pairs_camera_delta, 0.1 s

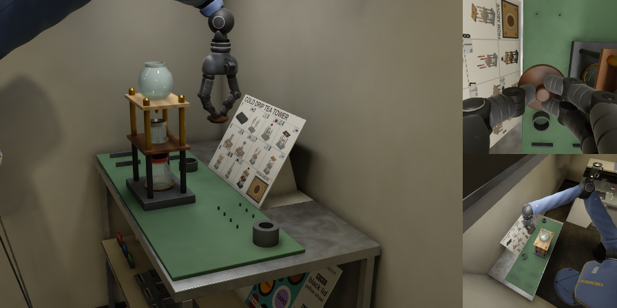R -37 -136 1610, -3 95 30, -92 9 -38, 7, tips 0 -16 176, 15 14 178, -15 13 178. Base. Camera 643, 1 -95 -31

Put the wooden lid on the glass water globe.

position x=+1 y=-35 z=-11 rotation rx=-0.2 ry=-0.1 rz=+0.2 grip=-7 thumb thumb_x=+0 thumb_y=+5 thumb_z=-2 index index_x=+0 index_y=-4 index_z=-2 middle middle_x=+0 middle_y=-4 middle_z=-2 | base forward=+0 left=+0 turn_left=+0.0
